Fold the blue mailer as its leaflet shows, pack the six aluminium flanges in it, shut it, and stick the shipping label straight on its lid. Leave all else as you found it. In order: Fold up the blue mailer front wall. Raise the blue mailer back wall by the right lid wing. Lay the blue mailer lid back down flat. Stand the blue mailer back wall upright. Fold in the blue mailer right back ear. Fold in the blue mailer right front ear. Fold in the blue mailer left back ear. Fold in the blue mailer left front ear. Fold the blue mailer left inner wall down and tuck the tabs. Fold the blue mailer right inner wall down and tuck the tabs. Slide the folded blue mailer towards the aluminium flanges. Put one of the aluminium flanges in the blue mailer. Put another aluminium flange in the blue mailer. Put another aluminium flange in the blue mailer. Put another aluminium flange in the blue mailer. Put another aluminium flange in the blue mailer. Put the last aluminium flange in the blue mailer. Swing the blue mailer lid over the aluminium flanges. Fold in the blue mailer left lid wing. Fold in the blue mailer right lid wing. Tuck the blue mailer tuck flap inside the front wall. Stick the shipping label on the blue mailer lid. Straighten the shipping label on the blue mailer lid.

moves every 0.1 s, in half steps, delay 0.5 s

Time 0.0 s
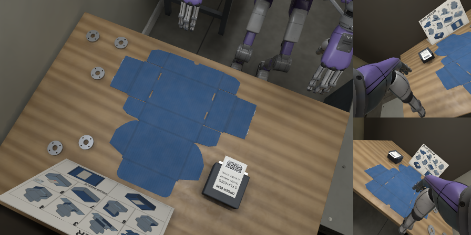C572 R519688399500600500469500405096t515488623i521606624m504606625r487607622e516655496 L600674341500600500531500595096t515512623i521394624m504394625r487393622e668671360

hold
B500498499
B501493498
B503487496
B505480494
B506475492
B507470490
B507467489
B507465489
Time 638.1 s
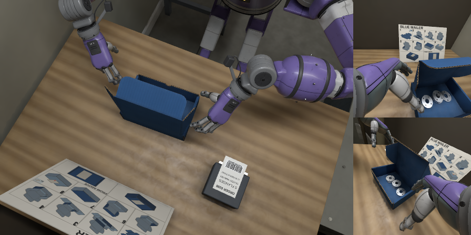C572 R453708364527596510512507401093t516493624i523601625m506601625r490540566e440671456 L520700321446580525530490595090t515506625i521401625m504401625r488401622e630666328

R482496496502520490500
R482496494502520490500
R484496494502518490500
R486496496500514492500i500499500m500499500
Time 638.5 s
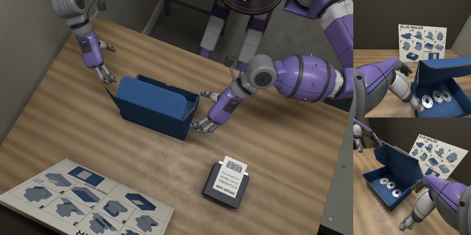C572 R450706363535593507500508400092t516493624i524600625m506600625r490540566e440671456 L520700321446580525530490595090t515506625i521401625m504401625r488401622e630666328

R488496496500510494500
R492496496502508496500
hold
hold
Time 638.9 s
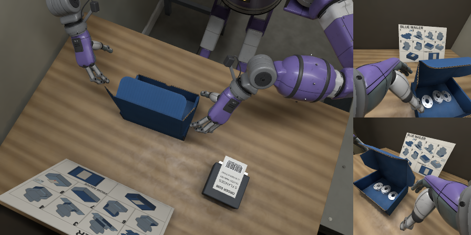C572 R446705362544590502484510402091t515494624i524600625m506600625r490540566e440670457 L520700321446580525530490595090t515506625i521401625m504401625r488401622e630666328

hold
R500500500 L498500498
R498500496 L496500494 B497500500
R494500490 L496500490 B494500500
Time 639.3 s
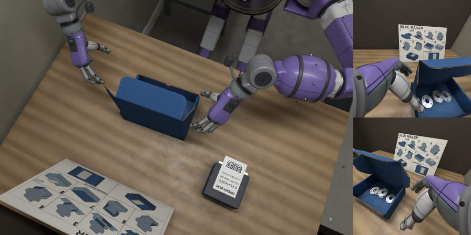C572 R444704361547588500477512403090t515494624i524599625m506600625r490540566e440670456 L520700321446580525530490595090t515506625i521401625m504401625r488401622e630666328

R494498486 L496498486 B492500500
R494498482 L492498484 B490500500
R490502478e496508478 L490500478 B488500500
R490502476 L488500476e490496496 B486500500
R488498474 L488498474 B485500500
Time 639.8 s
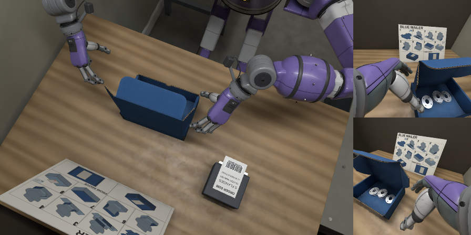C572 R444704360547588500477512403090t515494624i524599625m506600625r490540566e440671456 L520700320446580526530490595090t515506625i521401625m504401625r488401622e629666329

R488498474 L490498474 B485500500
R488502474 L490502472 B485500500
R490502474 L488500474 B486500500
R492500478 L490500480 B487500500
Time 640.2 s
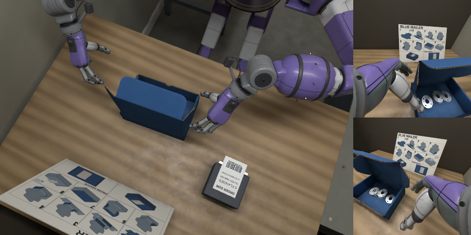C572 R443704360548588500477512403090t515494624i524599625m506600625r490540566e442674455 L520700320446580526530490595090t515506625i521401625m504401625r488401622e629666333

R492500480 L492502480 B489500500
R492500484 L494502484 B492500500
R496502488 L496500488 B494500500
R496500494 L496500494
